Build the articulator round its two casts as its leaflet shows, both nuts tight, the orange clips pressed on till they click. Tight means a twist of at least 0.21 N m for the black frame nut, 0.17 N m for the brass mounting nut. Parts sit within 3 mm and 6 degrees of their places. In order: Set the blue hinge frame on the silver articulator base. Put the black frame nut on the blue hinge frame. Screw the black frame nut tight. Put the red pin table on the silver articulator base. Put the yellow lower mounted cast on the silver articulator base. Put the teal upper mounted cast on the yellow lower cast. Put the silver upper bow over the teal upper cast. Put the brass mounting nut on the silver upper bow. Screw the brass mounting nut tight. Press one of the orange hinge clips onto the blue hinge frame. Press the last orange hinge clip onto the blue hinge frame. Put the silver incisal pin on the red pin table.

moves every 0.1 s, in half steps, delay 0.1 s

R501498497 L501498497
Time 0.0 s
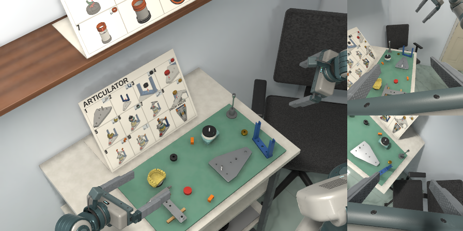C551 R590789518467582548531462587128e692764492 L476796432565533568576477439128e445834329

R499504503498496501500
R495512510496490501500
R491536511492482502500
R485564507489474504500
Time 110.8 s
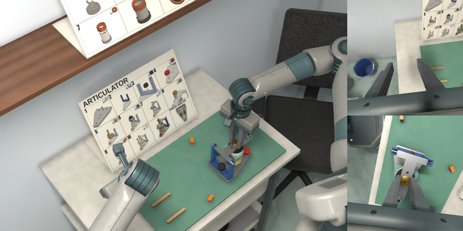C551 R545850506500600500440500580023e626768528 L449799432463583542575500566060e436779337

R501498497500632500500
R501498497500632500500e496492499
R501498497500632500500
R499498498500632500500
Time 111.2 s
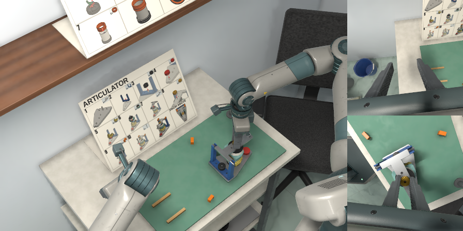C551 R545850506500600500513500599023e626766527 L449799432463583542575500566060e436779337

R499498498500632500500e494492500
R499498498500632500500
R502498499500632500500
R502498499500632500500e493492498
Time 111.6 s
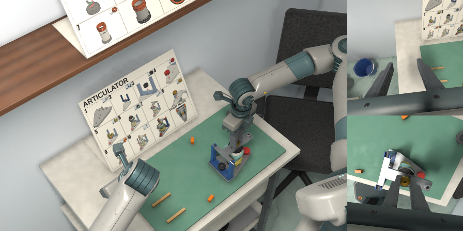C551 R545850506500600500579500562023e626765527 L449799432463583542575500566060e436779337

R502498499500632500500
R499498498502632499500
R499498498502632499500e489492499
R500498500500632500500
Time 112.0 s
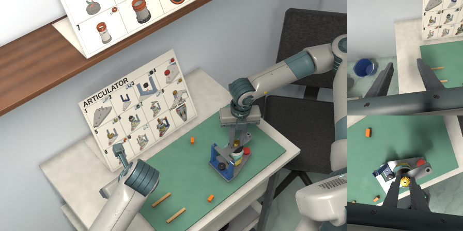C551 R545850506500600500599500489023e625764527 L449799432463583542575500566060e436779337

R500498500500632500500e493488498
R502498499500608500500
R501498497502568499500
hold
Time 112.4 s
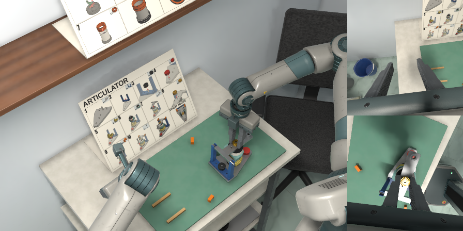C551 R545850506500600500569500427023e625763527 L449799432463583542575500566060e436779337

hold
hold
hold
R500498500500500500515
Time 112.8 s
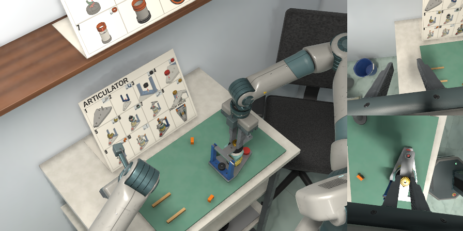C551 R545850506500600500563500422023e625763527 L449799432463583542575500566060e436779337

R500498500500500500508
hold
hold
R501498497500492500500
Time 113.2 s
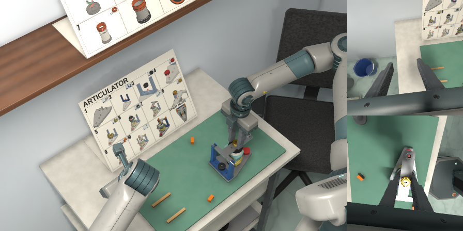C551 R545850506500600500563500422031e625763527 L449799432463583542575500566060e436779337

R501498496500456500500
R501498496500414500500
R501498497500382500500e496504501
R501498497500370500500
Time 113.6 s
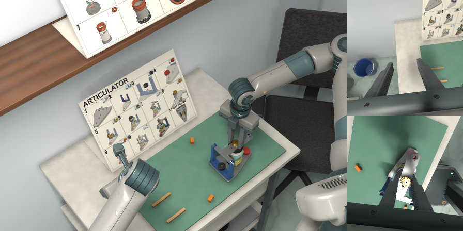C551 R545850506500600500588500452031e625764527 L449799432463583542575500566060e436779337

R501496497501368502500
R501496497501366502500e501508502
R501498497500366500500
R501498497500366500500e494502502
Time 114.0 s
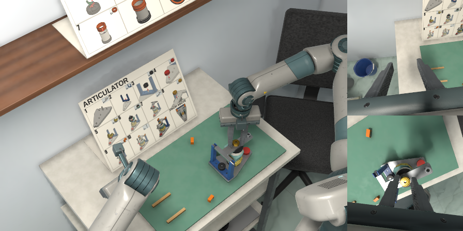C551 R545850506500600500596500528031e626765527 L449799432463583542575500566060e436779337

R501498497500366500500
R499498498500366500500
R501498497500364500500e496506501
R501498497500364500500
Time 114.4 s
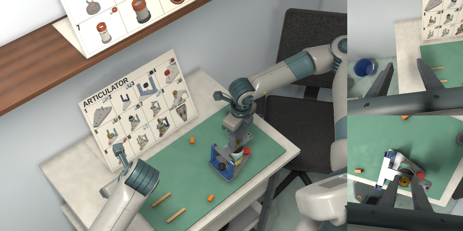C551 R545850506500600500548500588031e626766527 L449799432463583542575500566060e436779337

R501498497500366500500e496502501
R501498497500366500500
R501498497500366500500
R501498497500366500500e496504501
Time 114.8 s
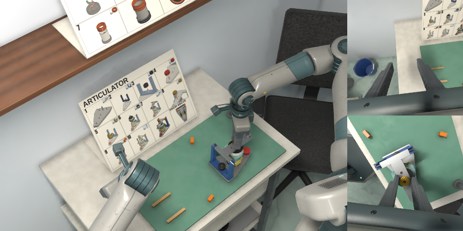C551 R545850506500600500472500596031e626767528 L449799432463583542575500566060e436779337

R499498498500366500500
R499498498500366500500
R499498496500366500500e494506502
R501498497500366500500
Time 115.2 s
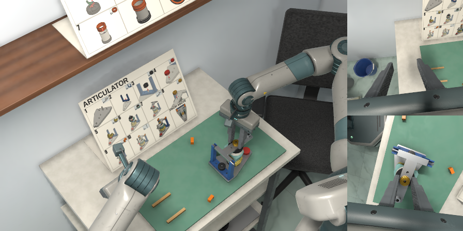C551 R545850506500600500412500548031e626768528 L449799432463583542575500566060e436779337

R501498497500364500500e498500501
R501498497500364500500
R501498497500366500500
R501498497500366500500e496504501
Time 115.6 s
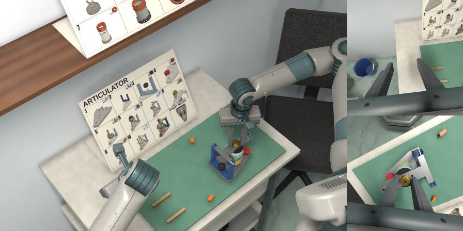C551 R545850506500600500404500471031e626769528 L449799432463583542575500566060e436779337

R501498497500366500500
R501496497500366500500
R501496497500366500500e496504501
R501498497502372499500
